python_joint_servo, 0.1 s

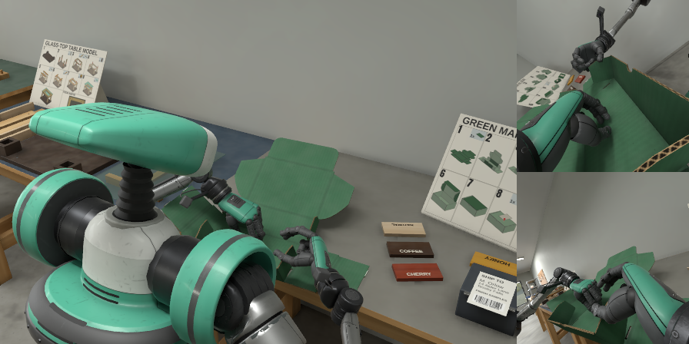R joints -6 53 -4 127 152 -28 -44, 420 -99 900, 0 98 -19, 86 10 49, 32, tips 15 24 125, 24 70 126, 6 70 125, -10 40 66, -21 39 60. L joints 49 38 -37 112 83 -73 -40, 466 32 821, 6 -21 -98, -3 98 -21, 10, tips 15 -35 124, 24 -60 125, 7 -59 125, -10 -40 66, -21 -39 59. Torso joints 154. Base. Camera -417 -610 1629, 72 50 -48, 56 -83 -2
right.servo_j([-0.103, 0.933, -0.072, 2.217, 2.661, -0.490, -0.771])
right.gripper.move(0.032)
right.move_thumb(0.015, 0.024, 0.125)
right.move_index(0.024, 0.070, 0.126)
right.move_middle(0.006, 0.070, 0.125)
right.move_ring(-0.010, 0.040, 0.066)
right.move_little(-0.021, 0.039, 0.060)
left.servo_j([0.862, 0.655, -0.650, 1.958, 1.449, -1.272, -0.700])
left.gripper.move(0.010)
left.move_thumb(0.015, -0.035, 0.124)
left.move_index(0.024, -0.060, 0.125)
left.move_middle(0.007, -0.059, 0.125)
left.move_ring(-0.010, -0.040, 0.066)
left.move_little(-0.021, -0.039, 0.059)
torso.move(0.154)
base.move(0.000, 0.000, 0.000)

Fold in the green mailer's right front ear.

right.servo_j([-0.021, 0.874, -0.135, 2.187, 2.585, -0.441, -0.715])
right.gripper.move(0.031)
right.move_ring(-0.010, 0.040, 0.067)
left.servo_j([0.853, 0.655, -0.653, 1.948, 1.448, -1.267, -0.712])
left.gripper.move(0.020)
left.move_thumb(0.014, -0.024, 0.126)
